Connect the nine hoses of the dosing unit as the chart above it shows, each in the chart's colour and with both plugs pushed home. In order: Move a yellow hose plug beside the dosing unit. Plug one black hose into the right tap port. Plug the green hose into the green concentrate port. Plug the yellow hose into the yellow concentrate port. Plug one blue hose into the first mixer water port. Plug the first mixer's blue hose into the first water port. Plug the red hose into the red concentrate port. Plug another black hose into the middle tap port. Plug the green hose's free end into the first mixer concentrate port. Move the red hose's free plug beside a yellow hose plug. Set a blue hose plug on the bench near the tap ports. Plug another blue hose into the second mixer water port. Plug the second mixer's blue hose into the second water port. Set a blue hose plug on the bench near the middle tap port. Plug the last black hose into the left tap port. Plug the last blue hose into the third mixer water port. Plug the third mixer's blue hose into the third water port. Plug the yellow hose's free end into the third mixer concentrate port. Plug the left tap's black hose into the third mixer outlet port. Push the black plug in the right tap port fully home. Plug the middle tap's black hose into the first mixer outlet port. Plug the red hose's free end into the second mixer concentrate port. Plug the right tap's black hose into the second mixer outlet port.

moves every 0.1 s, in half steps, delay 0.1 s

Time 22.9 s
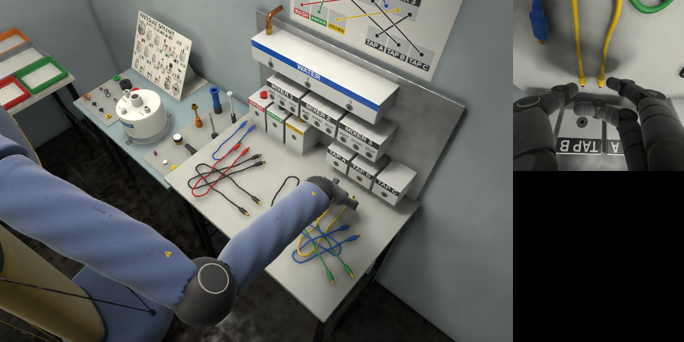C553 R559777427536582545422500563023t500453676i515522678m485475643e467662307

Rt500502499m500499495
Rt500504498m500499495
Rt500503499m500499495
Rt500502499m500499495
Rt500501498m500500495
Rm500500495
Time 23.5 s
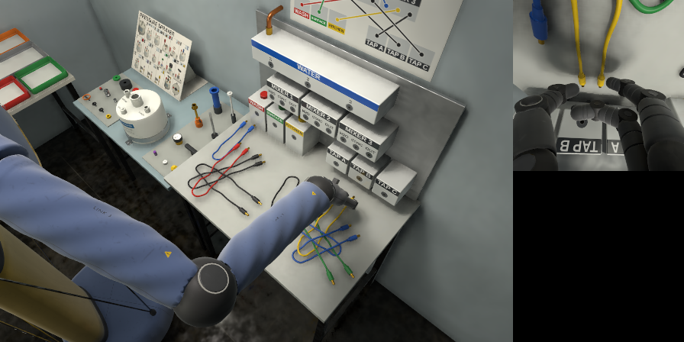C553 R559777427536582545422500563019t500456675i515522678m485473634e467662307

Rt500494498m500501496
Rt500513498m500500495
Rt500520498m500500495
Rt500520498m500500495
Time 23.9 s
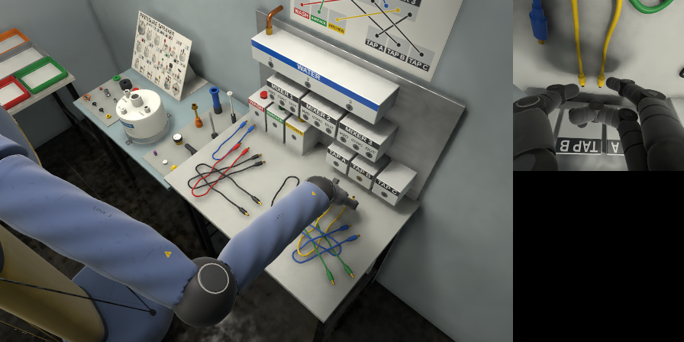C553 R559777427536582545422500563015t500460672i515522678m485474628e467662307

Rt500519496m500500495
Rt500514496m500501495
Rm500501495
Rm500501496
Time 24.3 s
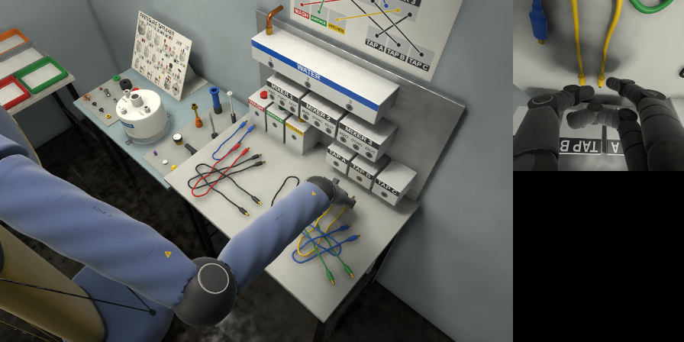C553 R559777427536582545422500563000t500484668i515522678m485474622e467662307

Rt500501500
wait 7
Rt500489501
hold
Rt500489501
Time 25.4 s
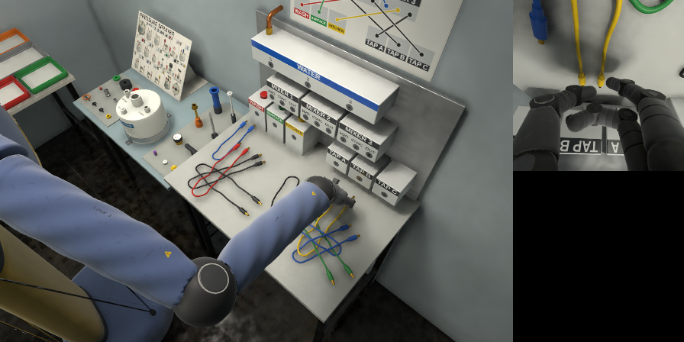C553 R559777427536582545422500563000t500484668i515522678m485475619e467662307

hold
hold
hold
hold
hold
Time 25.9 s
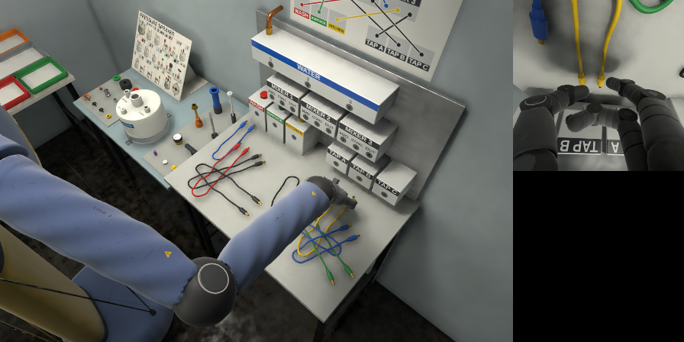C553 R559777427536582545422500563003t500473669i515522678m485475619e467662307

hold
Rt500482504
Rt500476506
Rt500482506
Rt500488505
Rt500490504
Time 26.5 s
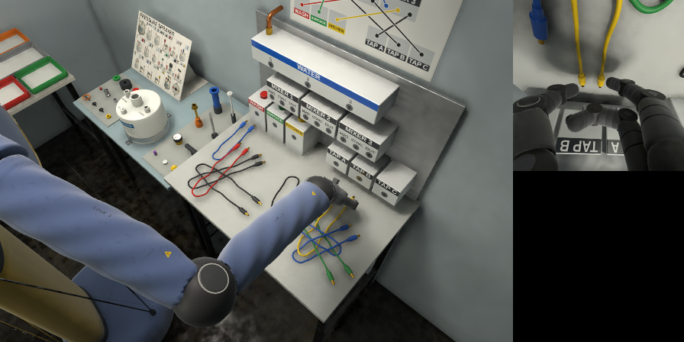C553 R559777427536582545422500563023t500453675i515522678m485475619e467662307

Rt500488503
Rt500487502
Rt500486501
Rt500486501
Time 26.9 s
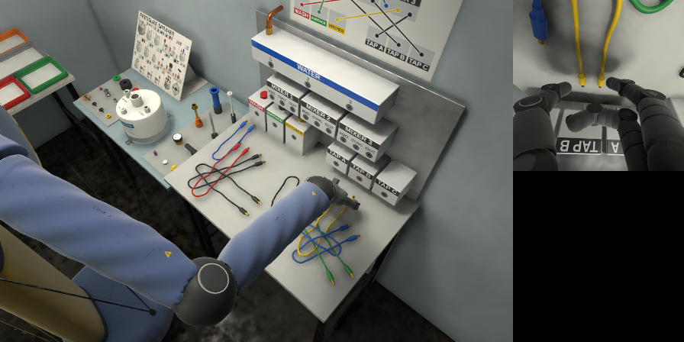C553 R559777427536582545422500563037t500439679i515522678m485475619e467662307

Rt500486500
Rt500486499
Rt500486497
Rt500491496
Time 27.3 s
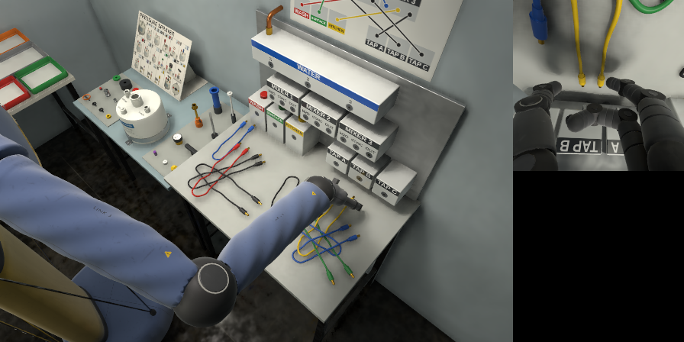C553 R559777427536582545422500563055t500421679i515522678m485475619e467662307

Rt500498499
Rt500521507
Rt500521507
Rt500521506
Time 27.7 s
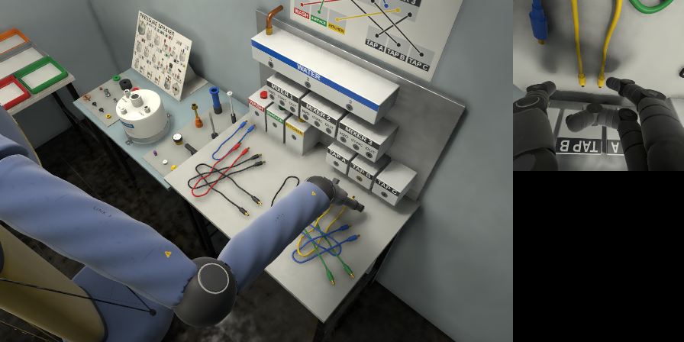C553 R559777427536582545422500563058t500418679i515522678m485475619e467662307

Rt500515503
Rt500511502
Rt500508501
Rt500505500
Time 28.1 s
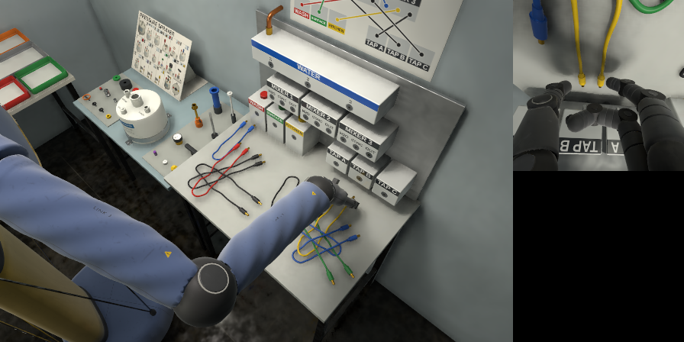C553 R559777427536582545422500563035t500441685i515522678m485475619e467662307

hold
Rt500503500
Rt500503500
hold
Rt500502500
Rt500502499
hold
Rt500502499
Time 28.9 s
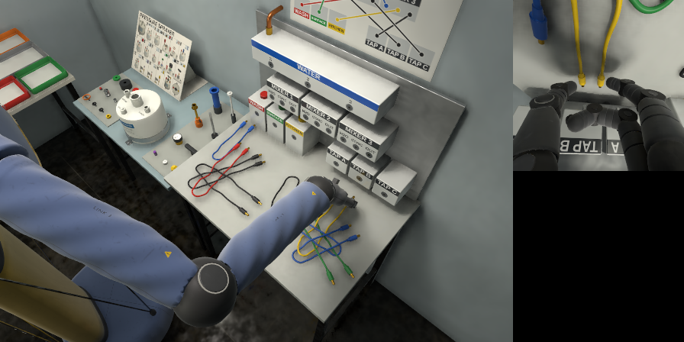C553 R559777427536582545422500563026t500450684i515522678m485475619e467662307

Rt500503499
Rt500503500
Rt500503499
Rt500503499
hold
Rt500503499
Rt500503499
Rt500503499
Rt500503499
Rt500503499
Rt500503499
Rt500503499
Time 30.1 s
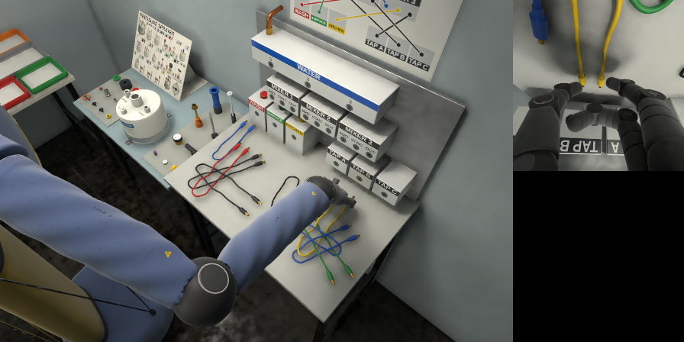C553 R559777427536582545422500563015t500460681i515522678m485475619e467662307

Rt500503499
Rt500503499
Rt500503499
Rt500503499
Rt500503499
Rt500503499
Rt500503498
Rt500503498
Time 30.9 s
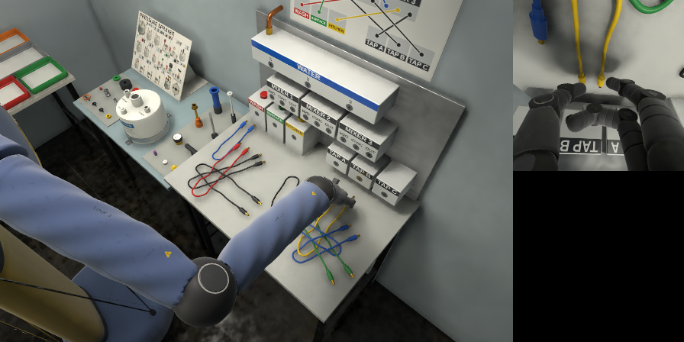C553 R559777427536582545422500563008t500468679i515522678m485475619e467662307

Rt500503498
Rt500493500i500497500
Rt500491499
Rt500496499i500497500
hold
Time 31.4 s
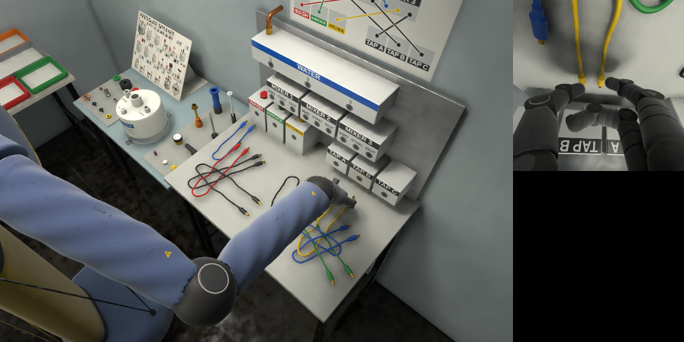C553 R559777427536582545422500563011t500463677i515520678m485475619e467662307

Rt500504498
hold
Rt500503498
Rt500503498
Rt500503498
Rt500503498
Rt500503498
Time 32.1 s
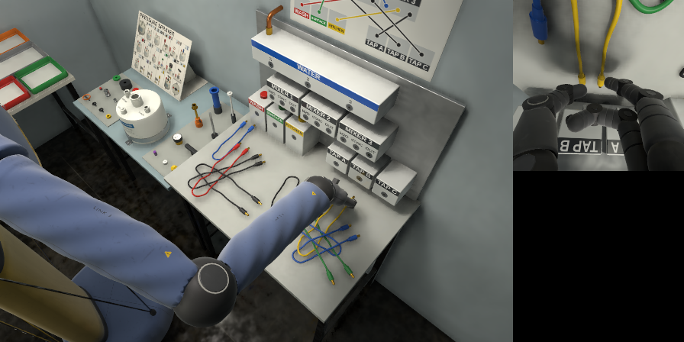C553 R559777427536582545422500563004t500470673i515519678m485475619e467662307

Rt500503498
Rt500503498
Rt500503498
Rt500503497
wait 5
Rt500500501
hold
hold
Rt500496500i500496500
Rt500489501i500487496
